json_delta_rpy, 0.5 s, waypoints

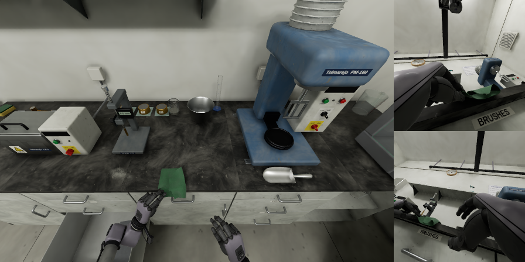R 396 -70 800, 79 57 -22, 26 0 96, 55, tips 15 12 124, 24 81 125, 5 82 125, -11 40 66, -27 38 59. L 510 151 819, 76 -64 4, 5 0 -100, 0, tips 13 -42 125, 21 -52 126, 5 -52 126, -12 -41 57, -27 -39 53. Base. Head 0 46. Camera 241 0 1505, 70 0 -72, 0 -100 0

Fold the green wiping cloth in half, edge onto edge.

{"right": {"position": {"x": -0.2, "y": 0.0, "z": 0.0}, "thumb": {"thumb_x": 0.1, "thumb_y": -0.2, "thumb_z": 0.0}, "index": {"index_x": 0.4, "index_y": 0.1, "index_z": 0.0}, "ring": {"ring_x": -0.3, "ring_y": -0.1, "ring_z": -0.5}, "little": {"little_x": -0.1, "little_y": 0.0, "little_z": 0.1}}, "left": {"position": {"x": -2.0, "y": -2.3, "z": 18.7}, "rotation": {"roll": 0.0, "pitch": 7.9, "yaw": -0.4}, "thumb": {"thumb_x": 8.9, "thumb_y": -47.9, "thumb_z": -29.4}, "index": {"index_x": -2.1, "index_y": 26.2, "index_z": -13.5}, "middle": {"middle_x": 0.0, "middle_y": 21.7, "middle_z": -14.5}, "ring": {"ring_x": -0.1, "ring_y": -1.4, "ring_z": -1.6}, "little": {"little_x": 0.2, "little_y": -0.2, "little_z": -0.7}}, "base": {"forward": 0.1, "left": 0.3, "turn_left": 0.0}}
